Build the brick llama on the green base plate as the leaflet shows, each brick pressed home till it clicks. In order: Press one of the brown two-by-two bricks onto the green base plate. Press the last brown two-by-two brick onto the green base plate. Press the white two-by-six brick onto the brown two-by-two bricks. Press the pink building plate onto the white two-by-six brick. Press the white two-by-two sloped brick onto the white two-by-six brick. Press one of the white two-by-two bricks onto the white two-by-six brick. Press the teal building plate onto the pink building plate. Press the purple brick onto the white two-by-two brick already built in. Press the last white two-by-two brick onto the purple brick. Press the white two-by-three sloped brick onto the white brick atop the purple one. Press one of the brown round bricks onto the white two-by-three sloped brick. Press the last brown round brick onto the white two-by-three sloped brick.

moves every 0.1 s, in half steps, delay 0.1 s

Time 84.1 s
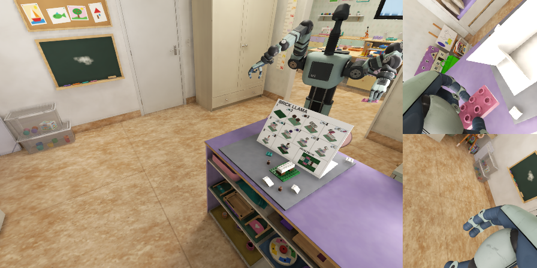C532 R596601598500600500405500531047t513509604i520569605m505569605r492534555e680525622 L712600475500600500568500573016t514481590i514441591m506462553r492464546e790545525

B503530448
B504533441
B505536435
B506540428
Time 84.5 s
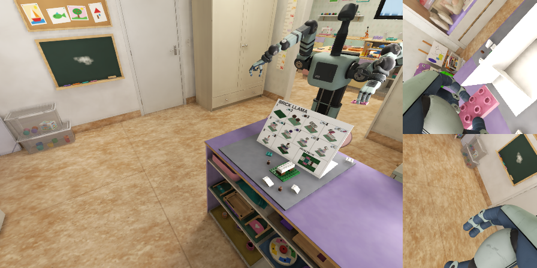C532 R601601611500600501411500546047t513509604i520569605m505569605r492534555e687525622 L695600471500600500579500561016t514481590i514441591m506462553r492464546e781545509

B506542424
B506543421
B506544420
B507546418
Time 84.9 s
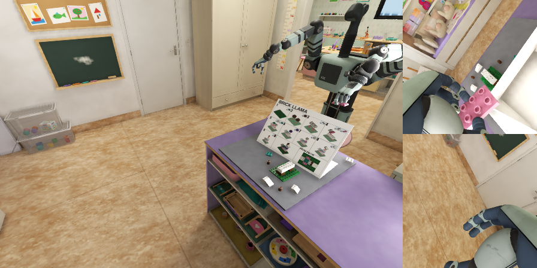C532 R610601629500600501424500565047t513509604i520569605m505569605r492534555e696526620 L669601471500600500591500541016t514481590i514441591m506462553r492464546e762545489

B507546419
B506544420
B506543422
B506541425
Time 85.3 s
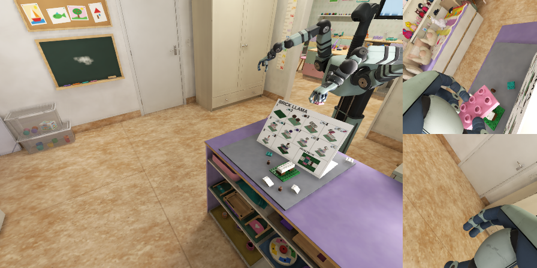C532 R624601644500600501442500581047t513509604i520569605m505569605r492534555e705526615 L643601476500600500598500518016t514481590i514441591m506462553r492464546e738545472

B505539430
B504535437
B504532442
B503528450
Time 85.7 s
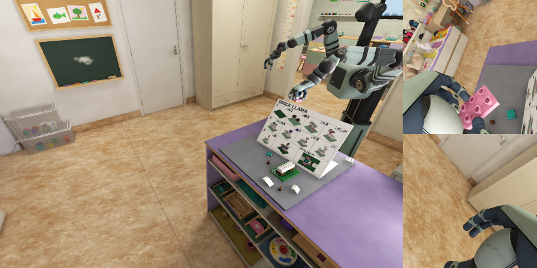C532 R640601656500600500462500592047t513509604i520569605m505569605r492534555e713525608 L621601488500600500600500495016t514481590i514441591m506462553r492464546e708545461

B503524458
B502519467
B501513475
B500508484
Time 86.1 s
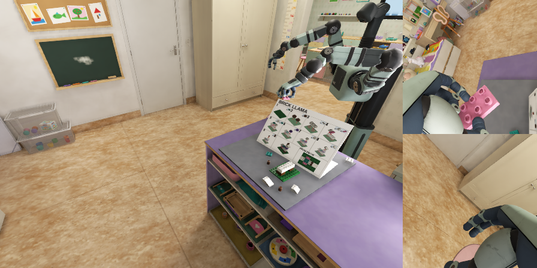C532 R647601659501600500471500596047t513509604i520569605m505569605r492534555e715525605 L612601494500600500599500485016t514481590i514441591m506462553r492464546e698545459

B500504494
hold
hold
hold
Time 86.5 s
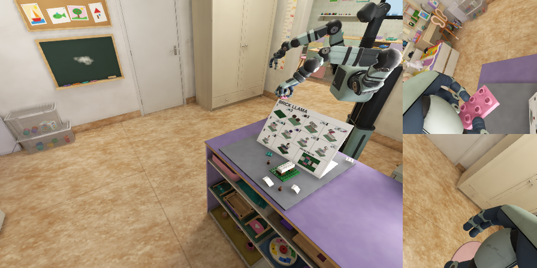C532 R649601660500600500473500596047t513509604i520569605m505569605r492534555e716525604 L611600496500600500599500484016t514481590i514441591m506462553r492464546e694545458

hold
hold
hold
hold
L504506494500498500500
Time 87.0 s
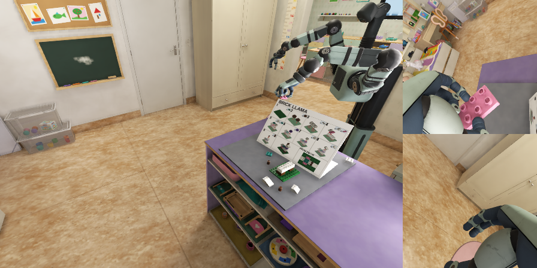C532 R649601660501600500473500596047t513509604i520569605m505569605r492534555e716525604 L610601495500600500599500484016t514481590i514441591m506462553r492464546e694545458

L502516486500494500500
L501528475502488499500
L502538468502484499500
L502548459502478499500
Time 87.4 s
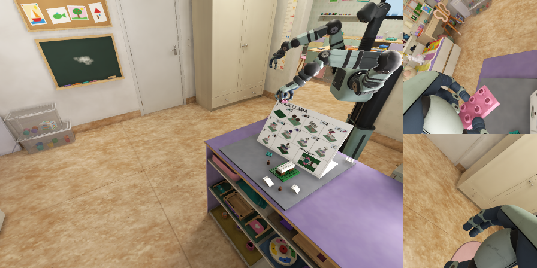C532 R649601660501600500473500596047t513509604i520569605m505569605r492534555e716525604 L610605491501600501599499490016t514481590i514441591m506462553r492464546e694547457

L501556453503474501500t499495499i501508497
L497566444504472498500
L495572436504472498500
L491572431502474499500
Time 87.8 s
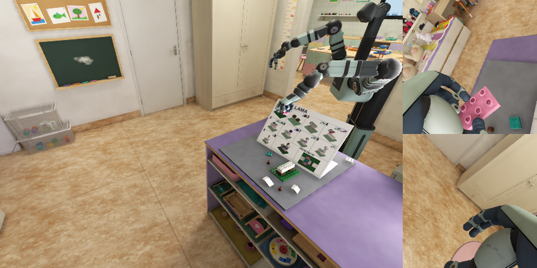C532 R649601660501600500473500596047t513509604i520569605m505569605r492534555e716525604 L609621478501600504599498512016t513481591i514442591m506462553r492464546e693555451

L488570430502476499500
L489568432504478498500
L493568432504480498500
L497568430502480499500
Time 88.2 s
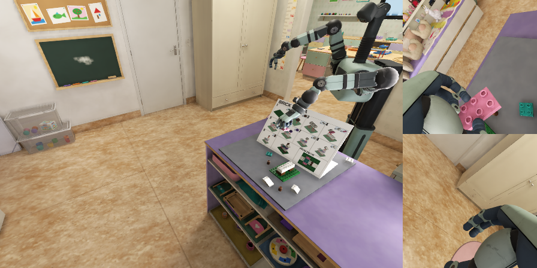C532 R649601660501600500473500596047t513509604i520569605m505569605r492534555e716525604 L606637463502600506596496528016t513481591i514442591m506462553r492464546e691563448

L500566431502482499500
L508568429504484498500
L513564431504484498500e500542487
L517556438502486499500
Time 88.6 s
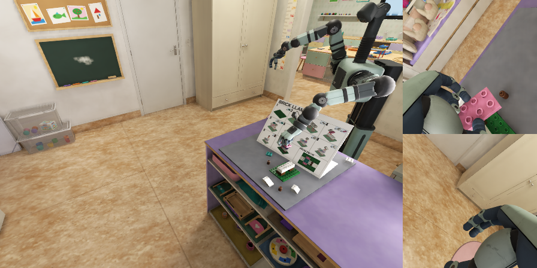C532 R649601660501600500473500596047t513509604i520569605m505569605r492534555e716525604 L607650449503600509592494539016t513481591i514442591m506462553r492464546e691569447

L519550444502488499500
L516544461502492499500
L514542473502494499500
L507532488
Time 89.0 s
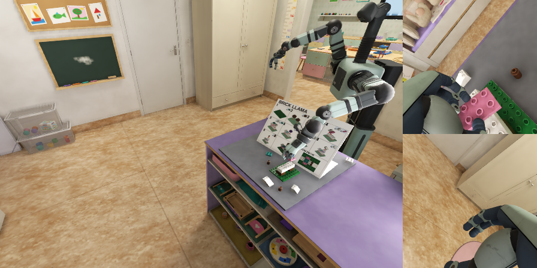C532 R649601660501600500473500596047t513509604i520569605m505569605r492534555e716525604 L609661439504599511589492546016t513481591i514442591m506462553r492464546e691576444

L505522496
L504510500
hold
hold
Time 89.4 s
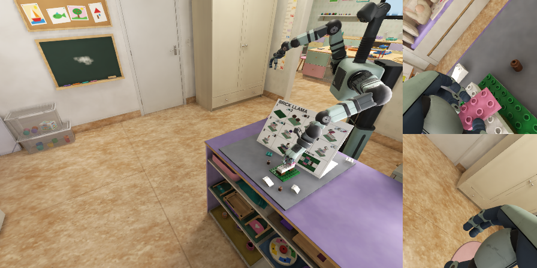C532 R649601660501600500473500596047t513509604i520569605m505569605r492534555e716525604 L610666437503599511588492546016t513481591i514442591m506462553r492464546e690578445

Lt501494498i501507498
L504498503503498501500
L505500502511496504500
L507504501517494507500
L509506500520492508500
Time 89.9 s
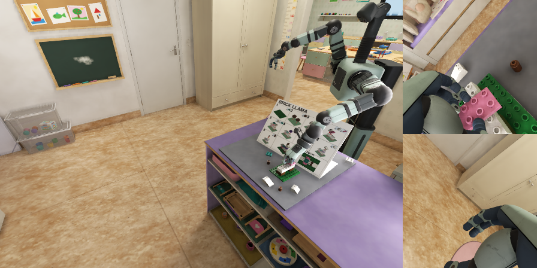C532 R649601660501600500473500596047t513509604i520569605m505569605r492534555e716525604 L610666437502599516587491548016t513481591i514442591m506462553r492464546e693580443

L509506500520492508500
L507506501512494505500
L504506500
hold
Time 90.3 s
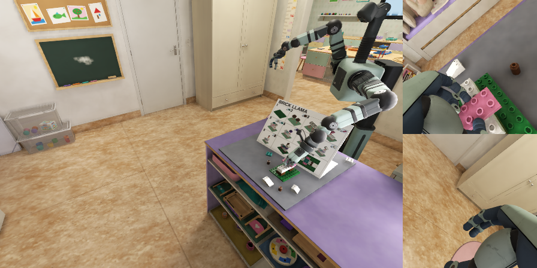C532 R649601660501600500473500596047t513509604i520569605m505569605r492534555e716525604 L611668437496596527585489551016t513482591i514442591m506462553r492464546e695583441

L504500503
hold
L503498501
hold
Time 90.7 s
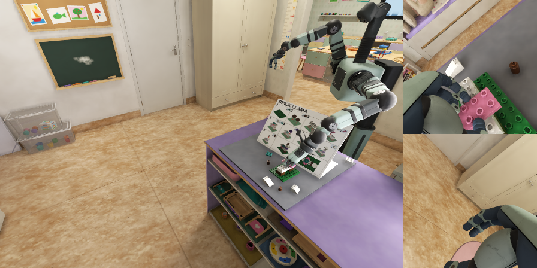C532 R649601660501600500473500596047t513509604i520569605m505569605r492534555e716525604 L611669438496596527585489551016t513482591i514442591m506462553r492464546e695583441

hold
L505498502501502502500
L505498502500504504500
L504500500500504504500
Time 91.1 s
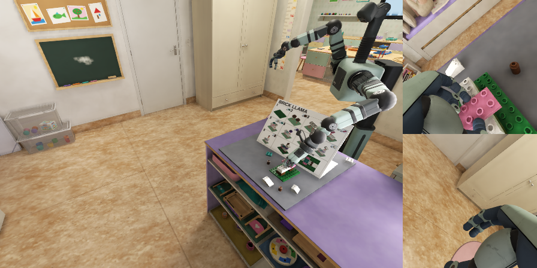C532 R649601660501600500473500596047t513509604i520569605m505569605r492534555e716525604 L611669438496596527586490551016t513482591i514442591m506462553r492464546e695584441

L504502500501502502500
L504504500
hold
L504502503
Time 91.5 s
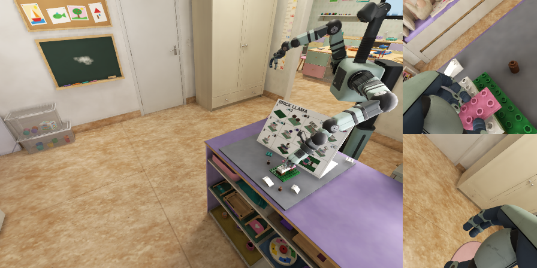C532 R649601660501600500473500596047t513509604i520569605m505569605r492534555e716525604 L611670437495596528587491549016t513482591i514442591m506462553r492464546e696584441

hold
L504500503
L504498503
hold
